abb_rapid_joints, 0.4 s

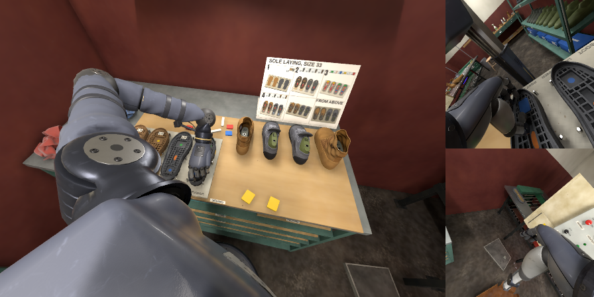R joints 71 91 -46 127 73 -91 57, 423 -421 364, 0 0 -100, 91 -42 0, 96, tips 15 -12 123, 21 106 124, 4 106 125, -13 107 122, -28 104 102. L joints 58 78 -93 109 113 -82 -124, 253 342 54, -12 -8 -99, 81 56 -14, 22, tips 16 -21 106, 17 -72 108, 6 -44 73, -10 -40 65, -22 -40 57. Torso joints 799. Base. Head 45 53. Camera 103 52 641, 42 42 -80, 70 -71 0
T_ROB_R: MoveAbsJ [71.2,91.2,-46.2,126.7,73.2,-90.8,57.4], vmax, fine, tool0;
T_ROB_R: g_MoveTo 96.0;
T_ROB_R: Set_thumb [15.0,-12.0,123.1];
T_ROB_R: Set_index [21.1,105.7,124.2];
T_ROB_R: Set_middle [4.0,106.2,125.3];
T_ROB_R: Set_ring [-12.5,106.7,121.6];
T_ROB_R: Set_little [-28.1,104.4,102.2];
T_ROB_L: MoveAbsJ [58.5,78.1,-93.5,108.7,113.5,-81.9,-123.9], vmax, fine, tool0;
T_ROB_L: g_MoveTo 22.2;
T_ROB_L: Set_thumb [16.3,-20.7,106.3];
T_ROB_L: Set_index [17.0,-72.2,108.3];
T_ROB_L: Set_middle [6.3,-43.5,73.5];
T_ROB_L: Set_ring [-10.2,-40.4,65.0];
T_ROB_L: Set_little [-21.7,-39.6,56.7];
Set_torso [798.7];
Set_base [0.0,0.0,0.0];
Set_head [44.7,53.4];

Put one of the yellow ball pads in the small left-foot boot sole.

T_ROB_R: Set_thumb [14.9,-11.9,123.1];
T_ROB_L: MoveAbsJ [59.1,78.7,-92.8,109.5,113.9,-83.0,-123.2], vmax, fine, tool0;
T_ROB_L: g_MoveTo 22.4;
T_ROB_L: Set_thumb [16.2,-20.8,106.2];
T_ROB_L: Set_index [17.1,-72.3,108.2];
T_ROB_L: Set_middle [6.3,-43.8,73.1];
T_ROB_L: Set_ring [-10.2,-40.3,65.8];
T_ROB_L: Set_little [-21.8,-39.6,59.2];
